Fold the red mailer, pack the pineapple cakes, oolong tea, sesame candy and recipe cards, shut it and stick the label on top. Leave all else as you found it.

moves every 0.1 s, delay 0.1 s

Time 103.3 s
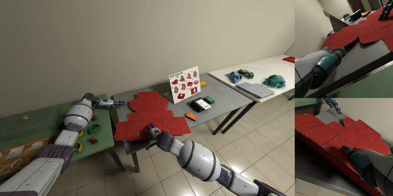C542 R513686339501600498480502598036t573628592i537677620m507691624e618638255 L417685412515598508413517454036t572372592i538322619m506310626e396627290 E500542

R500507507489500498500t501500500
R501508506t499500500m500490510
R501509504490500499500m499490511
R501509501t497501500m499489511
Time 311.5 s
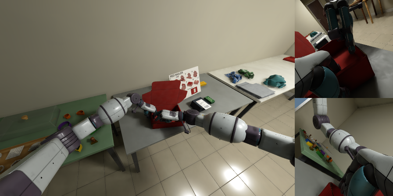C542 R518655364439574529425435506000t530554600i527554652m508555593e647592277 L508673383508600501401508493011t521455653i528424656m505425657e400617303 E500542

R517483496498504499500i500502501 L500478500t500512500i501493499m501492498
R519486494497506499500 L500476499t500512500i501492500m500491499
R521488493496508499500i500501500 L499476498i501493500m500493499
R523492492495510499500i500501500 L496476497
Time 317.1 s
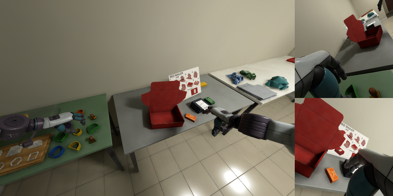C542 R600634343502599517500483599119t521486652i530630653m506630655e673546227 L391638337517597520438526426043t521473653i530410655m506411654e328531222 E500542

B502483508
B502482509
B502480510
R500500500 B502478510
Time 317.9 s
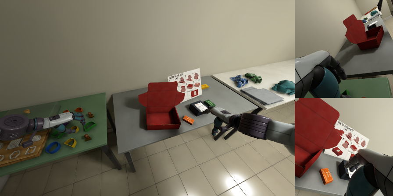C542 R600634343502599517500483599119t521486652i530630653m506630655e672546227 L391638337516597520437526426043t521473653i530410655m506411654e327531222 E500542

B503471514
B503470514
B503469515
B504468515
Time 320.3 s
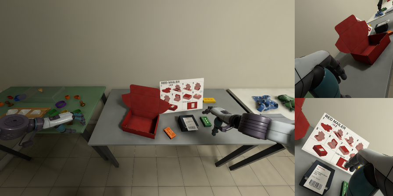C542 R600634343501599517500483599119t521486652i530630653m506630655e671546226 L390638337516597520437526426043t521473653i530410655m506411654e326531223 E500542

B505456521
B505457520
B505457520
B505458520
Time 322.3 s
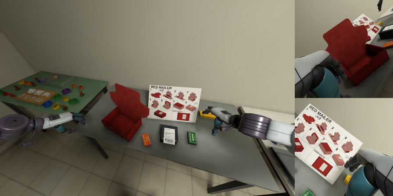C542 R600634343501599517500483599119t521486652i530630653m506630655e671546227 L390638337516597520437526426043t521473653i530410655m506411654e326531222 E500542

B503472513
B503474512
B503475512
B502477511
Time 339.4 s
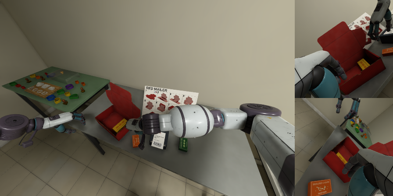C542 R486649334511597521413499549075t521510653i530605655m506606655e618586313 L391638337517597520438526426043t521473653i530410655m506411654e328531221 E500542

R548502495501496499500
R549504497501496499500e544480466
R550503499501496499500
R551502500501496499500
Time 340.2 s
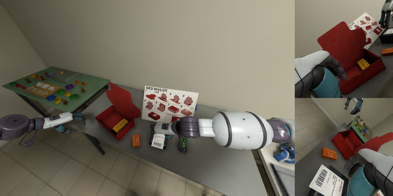C542 R526651332510596526408500538075t521510653i530605655m506606655e653570283 L391638337517597520438526426043t521473653i530410655m506411654e328531222 E500542

R549504499500497499500
R547504499500497499500
R544506499501497500500
R540510498501497500500
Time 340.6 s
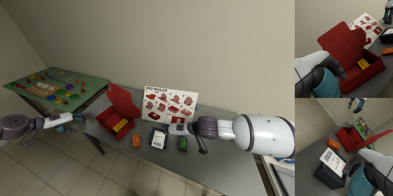C542 R546652332510595528406500533075t521510653i530605655m506606655e663561266 L391638337517597520437526426043t521473653i530410655m506411654e328532222 E500542

R534515497
R527518497500499499500e506493485
R520521497
R514522497
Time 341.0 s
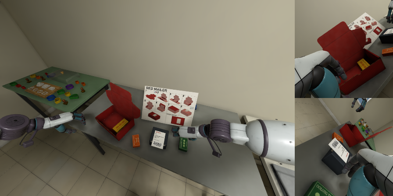C542 R561658330509595530405500530075t521510653i530605655m506606655e668556253 L390638337516597520437526426043t521473653i530410655m506411654e328531222 E500542

R509523497
R506523497
R503521498
R501520499
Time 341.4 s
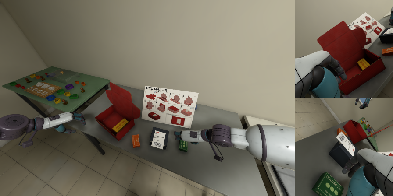C542 R565668329509595529405500530075t521510653i530605655m506606655e668559254 L390638337516597520437526426043t521473653i530410655m506411654e328531222 E500542

R500518500
R501516500
R500514500
R501512500
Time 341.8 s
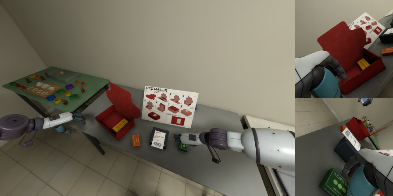C542 R565674329510595529405500530075t521510653i530605655m506606655e667562255 L390638337516597520437526426043t521473653i530410655m506411654e328531221 E500542

R501508500
hold
hold
hold
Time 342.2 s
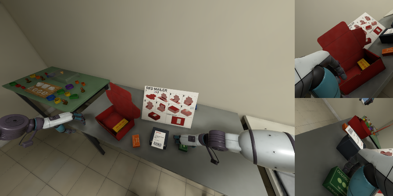C542 R565677329509595530405500530075t521510653i530605655m506606655e666563256 L391638337516597520437526426043t521473653i530410655m506411654e328531221 E500542

Rt500504500i500497500m500496500
Rt500505500i500496500m500495500
Rt500505500i500496500m500495500
Rt500505500i500495500m500494500
Rt500504500i500495500m500494500
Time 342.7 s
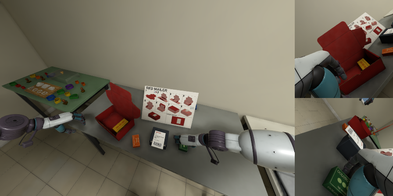C542 R565677329509595530405500530066t522515653i530601655m506601655e666563256 L390638337516597520437526426043t521473653i530410655m506411654e328531221 E500542

Rt500504500i500495500m500494500
Rt500504500i500495500m500494500
Rt500504500i500495500m500494500
Rt500504500i500494500m500494500
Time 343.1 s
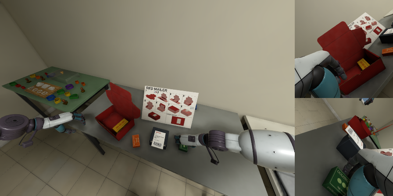C542 R565677329509595530405500530054t522519653i530594655m506593655e666563256 L391638337516597520437526426043t521473653i530410655m506411654e328531221 E500542

Rt500499500i500494500m500499499
Rt500502500i500498500m500498499
Rt500509499i500496499m500497499
Rt501515498i500494498m500495499
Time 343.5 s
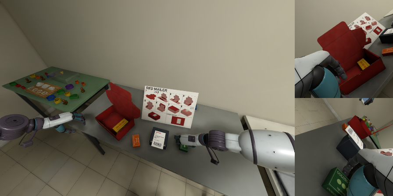C542 R565677329510595530405500530051t522520653i530591655m506591655e666563256 L391638337516597520437526426043t521473653i530410655m506411654e328531221 E500542

Rt501516498i500492498
Rt501516498i500491499m500494499
R499496500
R499489499
R498482499i499490498
R497479499
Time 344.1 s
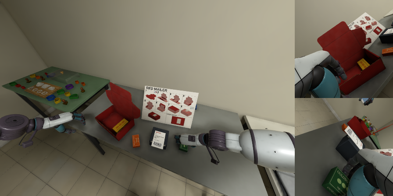C542 R565674328510595530405500530050t522521653i530591655m506591655e667562255 L390638337516597520437526426043t521473653i530410655m506411654e328531221 E500542

R497477499
R497476499
R497475499
R496475498
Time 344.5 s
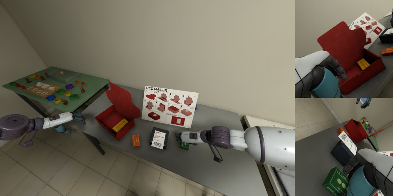C542 R564666328510595530405500530050t522521653i530591655m506590655e668559253 L391638337516597520437526426043t521473653i530410655m506411654e328531221 E500542

R493476498e502490498
R488478499
R479481500500501500500
R471485501500502500500
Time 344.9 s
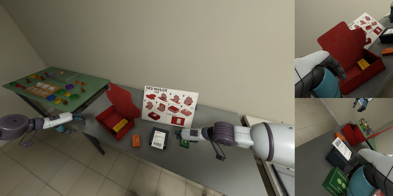C542 R560655327509595530405500530050t522521653i530591655m506590655e668556253 L390638337516597520437526426043t521473653i530410655m506411654e328531222 E500542

R462489501500503500500
R457492503500504500500
R453494503500504500500
R452495503500504500500e476521546
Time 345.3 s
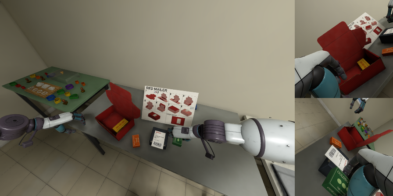C542 R545651328511595529406500535050t522521653i530591655m506590655e662563267 L390638337516597520437525426043t521473653i530410655m506411654e328531221 E500542

R451495503500504500500
R450494503501504500500
R450494503501504500500e465523546
R450495503501504500500
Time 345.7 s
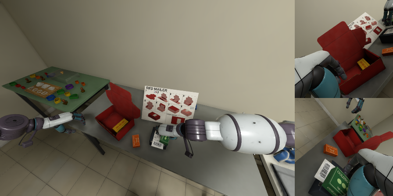C542 R527649329513595528408501540050t522521653i530591655m506590655e653570282 L390638337516597519437525426043t521473653i530410655m506411654e328531221 E500542

R451495502500504500500
R452497500500504501500e458522539
R452496500500504501500
R452496502501503500500
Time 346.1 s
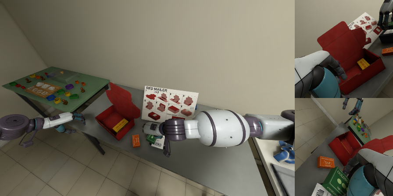C542 R505647330514595527411500546050t522521653i530591655m506590655e632581303 L390638337516597519437525426043t521473653i530410655m506411654e328531221 E500542

R451496505501503500500t499515498e449517534
R451497509501504500500
R452498514500504500500
R454500518500504500500e450510525
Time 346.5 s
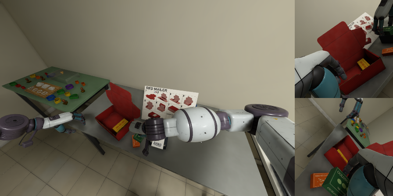C542 R487646333516595527414500550050t521521653i530590655m506590655e616586314 L390638337516597520437525426043t521473653i530410655m506411654e328531222 E500542

R455500524501504500500
R457501529501504500500
R457502531500503501500e456503517
R458501533500503501500
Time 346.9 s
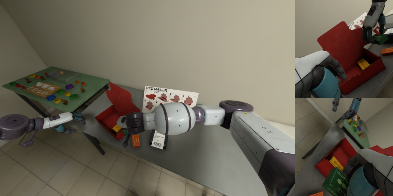C542 R466647343518595525417501556050t521521653i530590655m506591655e591590325 L390638337516597519437525426043t521473653i530410655m506411654e328531222 E500542

R457501534501504501500
R457502534501504501500e455500511
R458502534501503501500
R459500535501503501500t502515498i500492498
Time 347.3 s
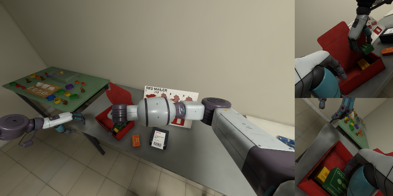C542 R451647355519595524420501560050t521521653i530590655m506591655e577590329 L390638337516597519437525426043t521473653i530410655m506411654e328531221 E500542

R461503532501503501500
R465505529501503500500e461499504
R471509524501502500500
R477513520501502501500
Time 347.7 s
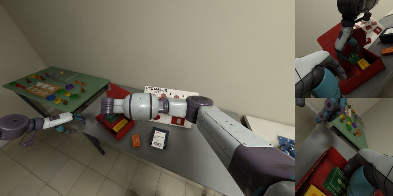C542 R435649368520595523423501564050t522521653i530591654m506590655e559590332 L391638337516597519437525426043t521473653i530410655m506411654e328531221 E500542

R484519516
R490522512
R494524509
R497525506e495509496
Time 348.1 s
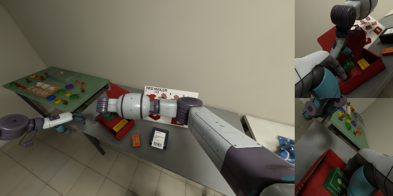C542 R427655375521595523424501565050t522521653i530591654m506590655e550592331 L391638337516597520437525426043t521473653i530410655m506411654e328531221 E500542

R498524504
R499524501
R500524500
R501522500
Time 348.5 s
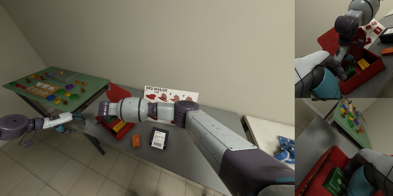C542 R426667377520595523424501565050t522521653i530591654m506590655e547598328 L390638337516597520437525426043t521473653i530410655m506411654e328531221 E500542

R501519500
R501518500e498506496
R500513500
hold
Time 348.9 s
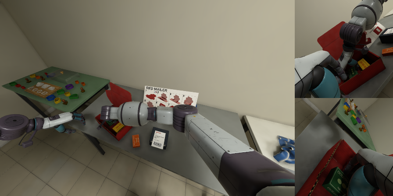C542 R426675377520595523424500565050t522521653i530591654m506590655e546600327 L391638337516597520437526426043t521473653i530410655m506411654e328531221 E500542

hold
R501500500
hold
hold
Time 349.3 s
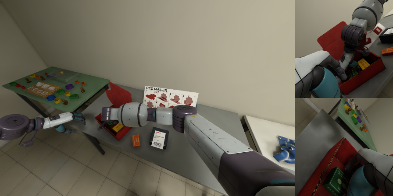C542 R426675377520595523424500565050t522521653i530591654m506590655e547601326 L391638337516597520437526426043t521473653i530410655m506411654e328531222 E500542

hold
R500502500
R500504500
R500505500
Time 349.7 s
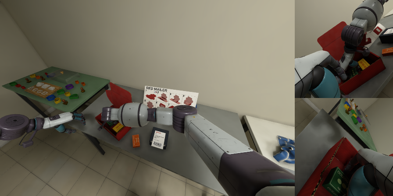C542 R426676377520595523424500565050t522521653i530591654m506590655e547601326 L391638337516597520437526426043t521473653i530410655m506411654e328531222 E500542

R500503500
R500500500
hold
hold
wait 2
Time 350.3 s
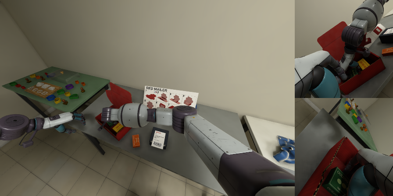C542 R426677377520595523424500565050t522521653i530591654m506590655e546602326 L390638337516597520437526426043t521473653i530410655m506411654e328531222 E500542

hold
R500499500t500513498i500493499m500495499
R500498500t500506500i500497500m500498500
R500496500t500499500i500501500m500501500
R500493499
R500488498t500499500i500501500
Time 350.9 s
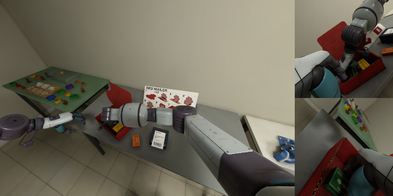C542 R426676377520595523424500565052t521519653i530592655m506591655e547601326 L391638337516597520437526426043t521473653i530410655m506411654e328531221 E500542

R500484498i500501500m500501500
R499480498t500498500i500502500m500503500
R499477497t500495500i500506500m500507500
R500475497t500494500i500508500m500509500e503487507
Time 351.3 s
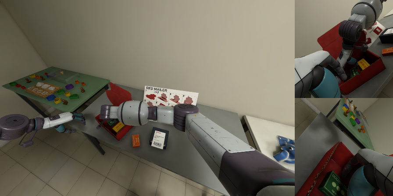C542 R426669376520595523424500565056t521518653i530594655m506594655e548599327 L390638337516597520437526426043t521473653i530410655m506411654e328531222 E500542

R501476496t500497500
R504476493i500504500
R507478489t500501500
R512479485500502500500
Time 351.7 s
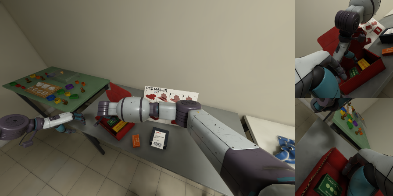C542 R427658373520595524424500565068t521514653i530601655m506602655e551594330 L391638337517597520438526426043t521473653i530410655m506411654e328531222 E500542

R515483483m500500499
R511490488499501500500
R505497495499501500500
R500501499
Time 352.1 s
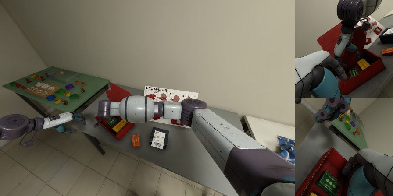C542 R431653369519595523425499566067t521514653i530601655m506601654e556594330 L390638337516597520437526426043t521473653i530410655m506411654e328531222 E500542

hold
hold
hold
R511496489500502500500t500497500i500504500m500504500e510498501
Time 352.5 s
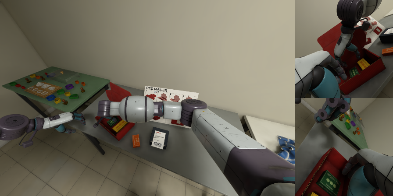C542 R432653368520595523426500567067t521514653i530601655m506601654e556594330 L391638337516597520437526426043t521473653i530410655m506411654e328531221 E500542

R523493478500506501500t500493500i500507500m500507500
R532493473499509501500t500490500i500510500m500510500
R534495472499512500500t500488500i500511500m500511500
R536497471499515500500t500488500i500511500m500511500e520509493
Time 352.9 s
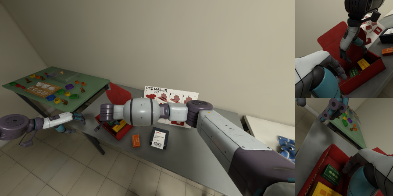C542 R442650358521596520434499575087t521505654i530612655m506612654e565596328 L390638337517597520438526426043t521473653i530410655m506411654e328531221 E500542

R536499471499517500500t500488500i500511500m500511500
R536501472499518499500t500491500i500508500m500509500
R536502472499518499500e514513490
R535502474500517499500
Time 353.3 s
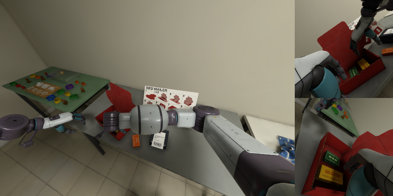C542 R456650348523596514451499587111t521492653i530623655m506623654e571600325 L391638337517597520438526426043t521473653i530410655m506411654e328531222 E500542

R533505477500515499500
R529510480499513499500
R526514484499512499500
R522517488500510499500e510511490
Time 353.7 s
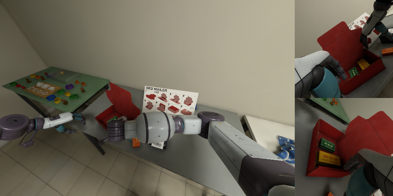C542 R468653339525596509469499595112t521492653i530624655m506624654e577606321 L391638337516597520437526426043t521473653i530410655m506411654e328531222 E500542

R518520491500508499500
R515521494500506499500
R513522496500505499500
R510521498500503499500
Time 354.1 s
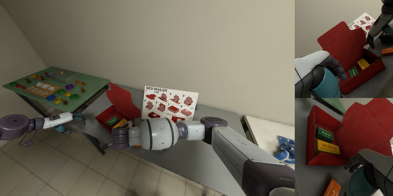C542 R476661335526596506480499598112t521492653i530624655m506624654e582611316 L391638337516597520437526426043t521473653i530410655m506411654e328531222 E500542

R507523499500502499500e505507494
R505523500500502500500
R503522500
R502519500
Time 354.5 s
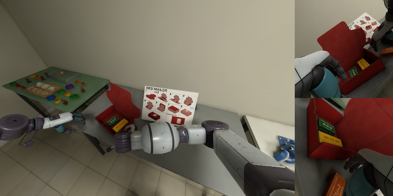C542 R479670334527596505483500599112t521492653i530624655m506624654e584615313 L391638337516597520437526426043t521473653i530410655m506411654e328531222 E500542

R502517500
R501516501e501502498
R500513501
R500508501
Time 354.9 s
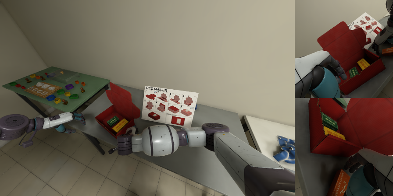C542 R479678335527596505483500599112t521492653i530624655m506624654e584617311 L390638337516597520437526426043t521473653i530410655m506411654e328531222 E500542

hold
hold
hold
Rt500502500i500497500m500496500
Rt500504500i500495500m500494500
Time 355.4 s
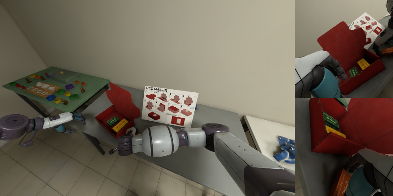C542 R479679335527596505483499599112t521492653i530624655m506624654e585617310 L390638337516597520437526426043t521473653i530410655m506411654e328531222 E500542

hold
Rt500503500i500496500m500495501
Rt500503500i500496500m500495500
Rt500504500i500496500m500495500
